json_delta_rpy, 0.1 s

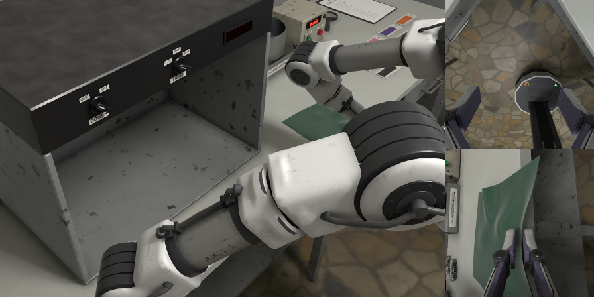R 101 -566 870, 6 -82 -56, -47 47 -74, 8. L 680 247 1120, 0 0 -100, 0 -100 0, 96. Camera 595 555 1800, -4 -75 -66, -100 5 1

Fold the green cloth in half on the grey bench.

{"right": {"position": {"x": 0.2, "y": -0.4, "z": -0.3}, "grip": 0.07}}
